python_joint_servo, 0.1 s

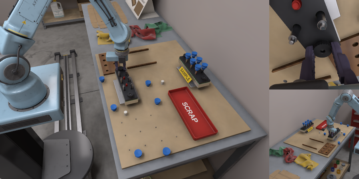R joints -31 42 -26 118 31 33 72, 497 87 94, 0 0 -100, -97 26 0, 26. Torso joints 530. Base. Camera 368 -617 683, 18 66 -73, 96 -27 -2
arm.servo_j([-0.542, 0.740, -0.459, 2.063, 0.537, 0.571, 1.255])
arm.gripper.move(0.026)
torso.move(0.530)
base.move(0.000, 0.000, 0.000)

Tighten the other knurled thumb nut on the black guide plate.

arm.servo_j([-0.626, 0.772, -0.590, 2.080, 0.682, 0.634, 1.568])
arm.gripper.move(0.017)
